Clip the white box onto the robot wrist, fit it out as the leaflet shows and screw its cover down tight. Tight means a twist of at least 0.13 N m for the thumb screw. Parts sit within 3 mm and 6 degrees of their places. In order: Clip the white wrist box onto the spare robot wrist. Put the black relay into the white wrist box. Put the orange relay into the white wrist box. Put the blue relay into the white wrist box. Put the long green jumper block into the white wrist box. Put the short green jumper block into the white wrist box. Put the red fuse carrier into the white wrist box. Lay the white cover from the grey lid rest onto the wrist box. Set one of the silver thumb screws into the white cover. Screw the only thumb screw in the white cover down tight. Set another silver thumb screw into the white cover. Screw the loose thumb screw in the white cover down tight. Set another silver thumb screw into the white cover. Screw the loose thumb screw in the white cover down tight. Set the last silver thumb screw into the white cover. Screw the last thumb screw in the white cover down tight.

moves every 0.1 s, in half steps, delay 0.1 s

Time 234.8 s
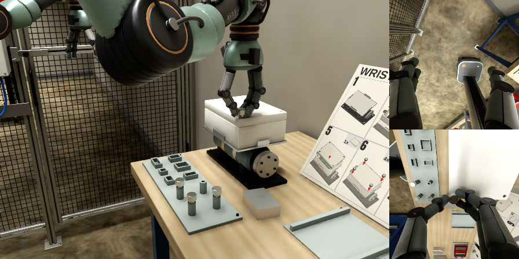C520 R525548422501600499594499533010t500483645i512510646m488510647e482508356 L404534535500600500581500442126t500575645i512426647m488426647e363502473

R499496499500578500500
R497496497500578500500
R497498497500580500500
R499498499500578500500t500508497i500495498m500493497
R499496499500578500500t500507498i500496499m500494498
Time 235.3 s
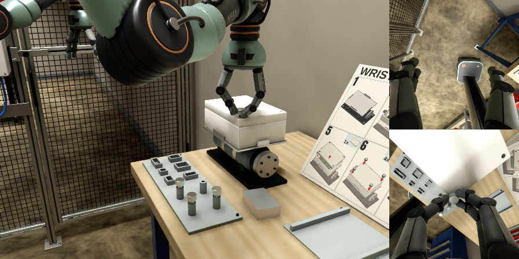C520 R525548422500600498594500467010t500483645i512510646m488510647e483507356 L404534535500600500581500442126t500575645i512426647m488426647e363502473

R497496497501580499500
R497498497501578499500
R499498499500576500500
R499498499500578500500
R499498499500580500500
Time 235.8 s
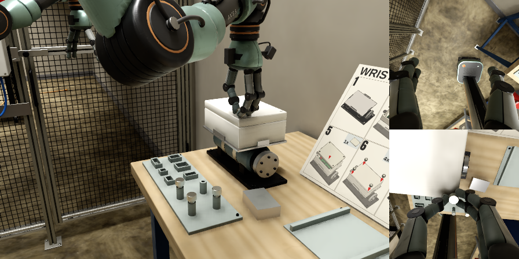C520 R524548421499600499541500409010t500483646i512510647m488510647e483507355 L404534535500600500581500442126t500575645i512426647m488426647e363502473

R499498499500562500500
R499498499500528500500
hold
hold
Rt500505498i500497498m500495498
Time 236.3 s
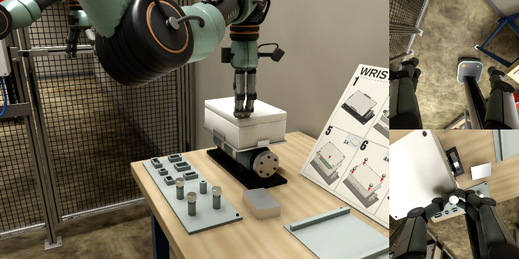C520 R524548421499600500507500400012t500482646i512511647m488510647e483507355 L404534535500600500581500442126t500575645i512426647m488426647e363502473

Rt500502499i500499499m500498499
Rt500499500i500501500m500501500
Rt500498500i500502500m500502500
Rt500497500i500503500m500503500
Rt500497500i500503500m500503500
Rt500498500m500503500
Rt500501500i500503500m500503500
Rt500503500i500503500m500504500
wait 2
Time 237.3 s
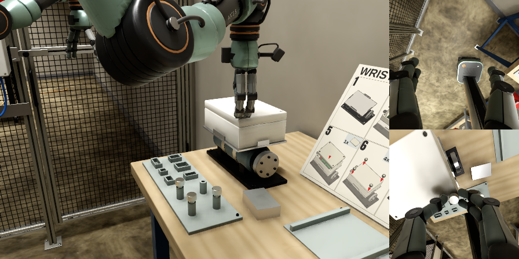C520 R524548421499600500507500400019t500480646i512516647m488516647e483507355 L404534535500600500581500442126t500575645i512426647m488426647e363502473

hold
hold
hold
Rt500501499m500500499
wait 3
Rt500501500
hold
R499498499500496500500
R499498499500474500500
R497498497500452500500
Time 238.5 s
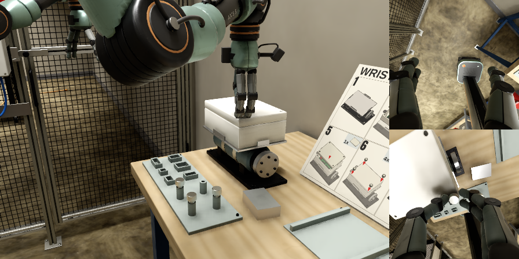C520 R524548421499600499515500401019t500481645i512517647m488518646e483507355 L404534535500600500581500442126t500575645i512426647m488426647e363502473

R497498497500442500500t500501500
R499498499500440500500
R499498499500438500500
R499498499500438500500
R499498499501438499500
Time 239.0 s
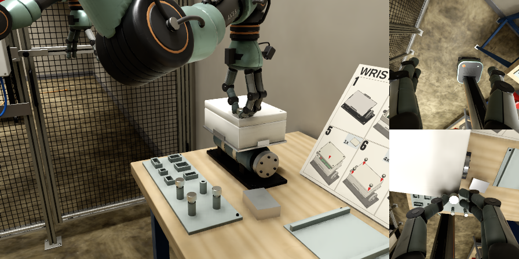C520 R524549421499600499566500425018t500482646i512517647m488518646e483507356 L404534535500600500581500442126t500575645i512426647m488426647e363502473

R499498499501440499500
R497498497500440500500
R499498499500442500500
R499498499500440500500
R499498499500438500500
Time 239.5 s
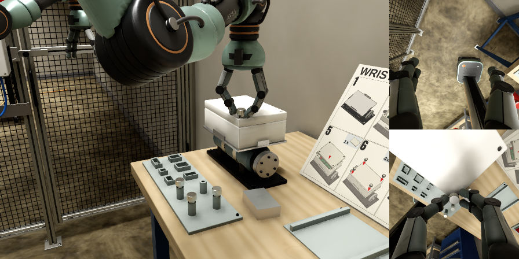C520 R524549422500600499596500473018t500482646i512517647m488518646e482508355 L404534535500600500581500442126t500575645i512426647m488426647e363502473

R499498499500440500500
R499498499500440500500
R499498499500438500500
R499498499500440500500
R499498499500440500500
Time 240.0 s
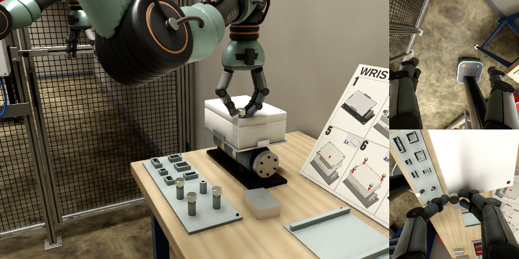C520 R524549422501600499595500531018t500482646i512517647m488518646e482508356 L404534535500600500581500442126t500575645i512426647m488426647e363502473

R499498499501440499500
R500498497501440499500
R500498497500442500500
R499498499500438500500
R499498499500438500500
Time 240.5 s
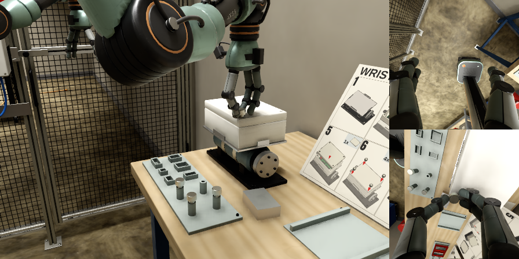C520 R524548422501600500562499578018t500482646i512517647m488518646e482507355 L404534535500600500581500442126t500575645i512426647m488426647e363502473

R499498499500440500500
R499498499500440500500
R499498499500440500500t500500499
R499498499500440500500
R499498499500442500500
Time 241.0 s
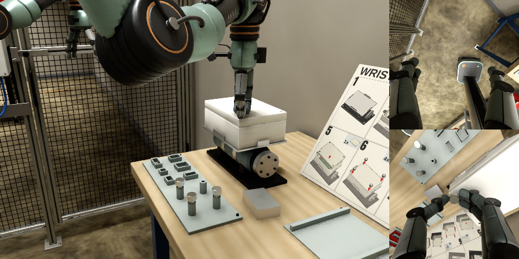C520 R524549422501600501510499600018t500482645i512517647m488518646e483507355 L404534535500600500581500442126t500575645i512426647m488426647e363502473

R499498499500464500500t500500501
Rt500500501
hold
hold
R496498499
hold
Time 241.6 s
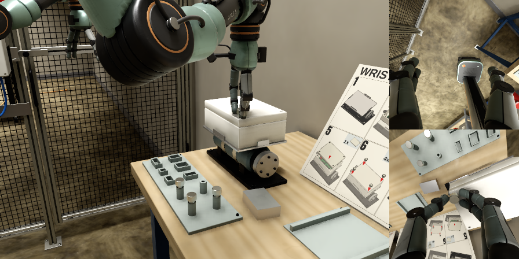C520 R524549422501600501494499600019t500481646i512517647m488518646e483507355 L404534535500600500581500442126t500575645i512426647m488426647e363502473

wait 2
Rt500506500i500495500m500496501
hold
Rt500501500i500495500m500495500
Rt500500499i500494500m500494500
Rt500502499i500499500m500498500
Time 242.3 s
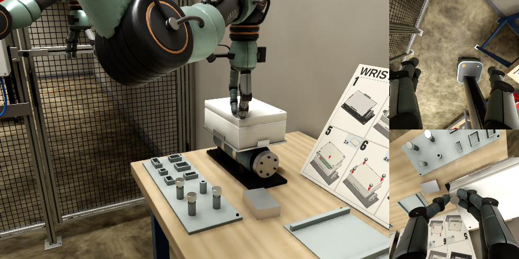C520 R524548422501600501494499600013t500483646i512513647m488514647e482508355 L404533535500600500581500442126t500575645i512426647m488426647e363502473

Rt500507498i500497499m500497499
Rt500511496i500496497m500495497
Rt500513496i500494497m500493497
R499496499
Rt500511496
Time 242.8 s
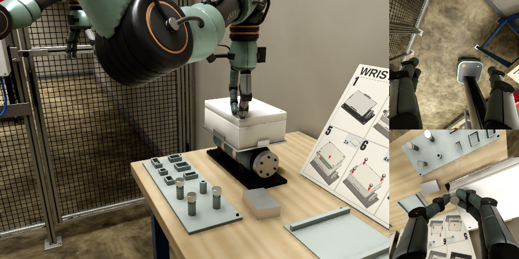C520 R524549422501600501494499600010t500485646i512512646m488513647e482507355 L404533535500600500581500442126t500575645i512426647m488426647e363502473

hold
hold
hold
hold
hold
hold
hold
R499496499
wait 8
R499498499500516500500
R497498500500544500500
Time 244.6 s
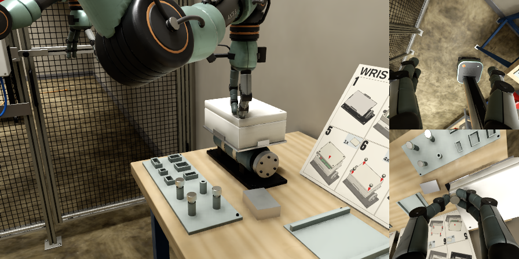C520 R524549422501600501499499600010t500485646i512512647m488513647e483507355 L404534535500600500581500442126t500575645i512426647m488426647e363502473

R497496500500564500500
R497496500500570500500
R497498500500570500500
R497496500500572500500
R497496500500572500500
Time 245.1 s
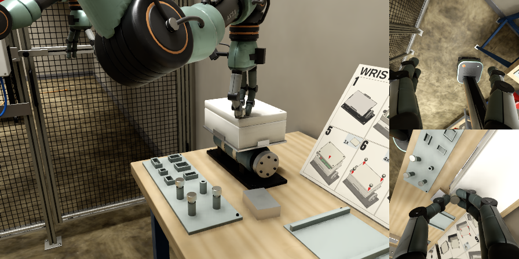C520 R524549422501600500559500581010t500485646i512512646m488513647e482508355 L404534535500600500581500442126t500575645i512426647m488426647e363502473

R497498497500570500500
R497496497500570500500
R497496497500554500500
R499498499500528500500
hold
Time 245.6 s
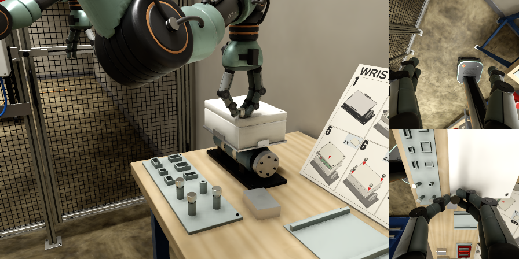C520 R524549422500600499591500540010t500485646i512512646m488513647e482508355 L404534535500600500581500442126t500575645i512426647m488426647e363502473

R497496497
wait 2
Rt500505498i500497499m500496499
Rt500501500i500500501m500500501
Rt500498500i500502500m500502500
Rt500497500i500503500m500503500
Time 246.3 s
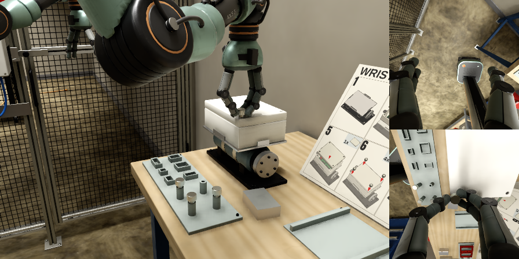C520 R524548422500600500592500540012t500484646i512513647m488514648e482507355 L404534535500600500581500442126t500575645i512426647m488426647e363502473

Rt500496499i500503499m500503499
Rt500497500
Ri500502500
Ri500501500m500501500
Ri500501500m500501500
Rt500501500
hold
Rm500499500
hold
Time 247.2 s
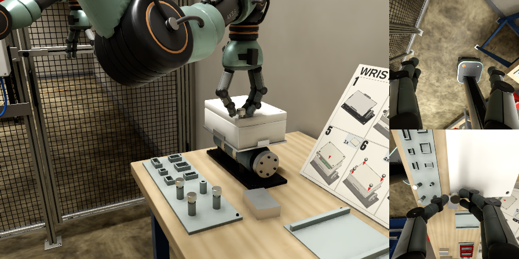C520 R524548422500600499592500540018t500482646i512517647m488517647e482507355 L404534535500600500581500442126t500575645i512426647m488426647e363502473

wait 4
R501498499t500497500i500503500m500503500
R504498499500496500500
R501498499501472499500
R499498499501444499500
R497498497499422499500
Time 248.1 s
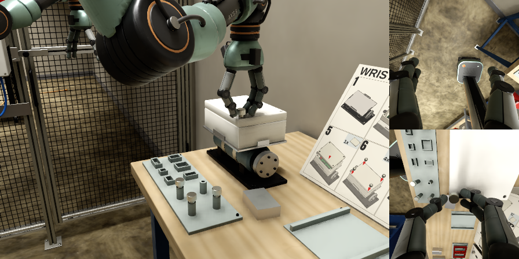C520 R524548422501600500581499559024t500479646i512520647m488520647e483507355 L404534535500600500581500442126t500575645i512426647m488426647e363502473

R499496499499410499500
R497498500500406500500
R499498499500404500500
R499498499500402500500
R499498499500402500500
